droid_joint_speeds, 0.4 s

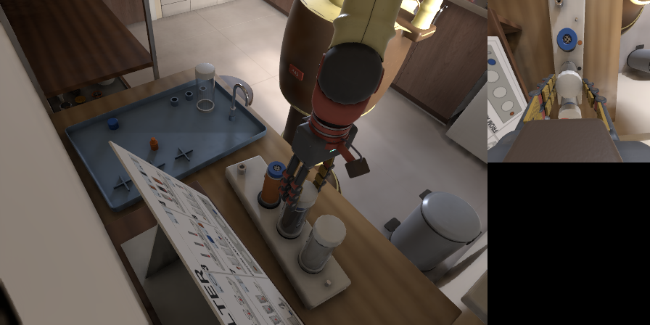R joints -37 30 32 80 0 38 133, 527 377 196, 0 0 -100, -99 11 0, 57. Torso joints 379. Base. Camera 873 583 720, -42 -48 -77, -81 58 8

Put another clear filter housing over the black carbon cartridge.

[0.00, 0.00, 0.00, 0.00, -0.01, 0.00, 1.25, 0.66, 0.000, 0.000, 0.000, 0.000]
